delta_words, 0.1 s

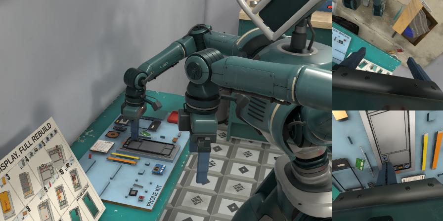R -74 800 1482, 0 100 0, -27 0 -96, 2. L 87 527 873, 0 100 0, 7 0 -100, 110. Base. Camera 1625, 2 43 90, 100 -4 0

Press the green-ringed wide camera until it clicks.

R right 0 close 2 L right 0 B500500500
